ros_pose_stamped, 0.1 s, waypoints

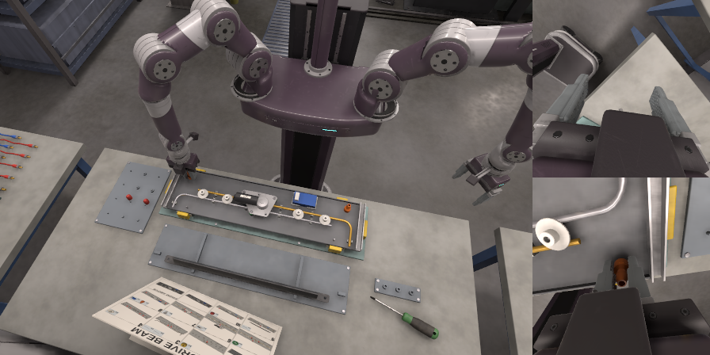R 260 -391 55, 0 0 -100, -1 -100 0, 21. L 168 530 161, -1 -1 -100, 84 54 -1, 90. Base. Camera 744 38 1015, -48 -14 -87, -23 97 -2
right_pose: {position: {x: 0.2597, y: -0.3910, z: 0.0553}, orientation: {x: -1.000, y: 0.003, z: 0.002, w: 0.001}}
right_gripper: {position: 0.0210}
left_pose: {position: {x: 0.1675, y: 0.5299, z: 0.1610}, orientation: {x: 0.479, y: 0.878, z: -0.006, w: 0.000}}
left_gripper: {position: 0.0900}
base: {forward: 0.0000, left: 0.0000, turn_left: 0.000}

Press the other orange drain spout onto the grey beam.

right_pose: {position: {x: 0.2594, y: -0.3912, z: 0.0470}, orientation: {x: -1.000, y: 0.000, z: 0.004, w: -0.001}}
right_gripper: {position: 0.0000}
left_pose: {position: {x: 0.1679, y: 0.5303, z: 0.1609}, orientation: {x: 0.482, y: 0.876, z: -0.006, w: 0.000}}
base: {forward: 0.0000, left: 0.0006, turn_left: 0.000}
